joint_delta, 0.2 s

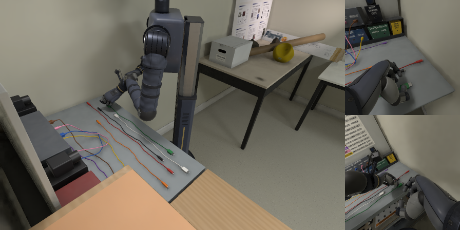R joints -48 18 9 124 89 -45 -14, 254 -145 104, 0 87 -50, 100 1 0, 13, tips 17 27 107, 17 67 108, 6 43 74, -10 40 66, -21 39 59. L joints 6 8 -66 104 -36 -87 119, 384 -39 38, 34 -36 -87, -73 -69 0, 14, tips 17 -27 106, 17 -67 108, 6 -44 74, -10 -40 66, -21 -39 60. Torso joints 762. Base. Camera 58 1108 786, -7 -80 -59, -100 4 6

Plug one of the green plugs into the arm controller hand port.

R500500502496505499494500t500500500i500500500m500501499r500500500l500500500 L502499488478499510523501t500500500i500501500m500500500r500500500l500500500 B500500500
